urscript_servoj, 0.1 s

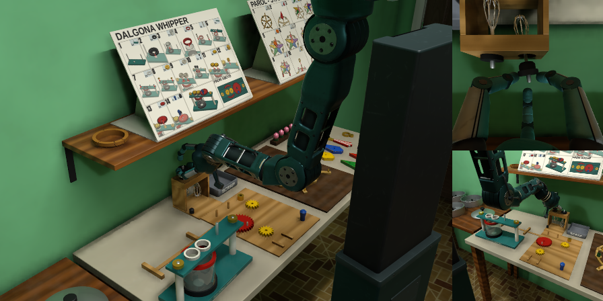R joints -11 5 87 -40 -59 -30, 596 37 963, 87 18 -47, 6 89 45, 30, tips 0 -26 152, 23 13 152, -16 9 150. Torso joints 832. Base. Camera -524 797 1698, 68 -57 -45, -64 -77 0
servoj([-0.1837, 0.0801, 1.5215, -0.6913, -1.0288, -0.5303])
rq_move(202)
set_thumb([0.000, -0.026, 0.152])
set_index([0.023, 0.013, 0.152])
set_middle([-0.016, 0.009, 0.150])
set_torso([0.832])
set_base([0.000, 0.000, 0.0000])

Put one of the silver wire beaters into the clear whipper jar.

servoj([-0.1868, 0.0741, 1.5333, -0.7021, -1.0246, -0.5218])
rq_move(228)
set_thumb([0.000, -0.023, 0.151])
set_index([0.015, 0.010, 0.149])
set_middle([-0.015, 0.009, 0.150])
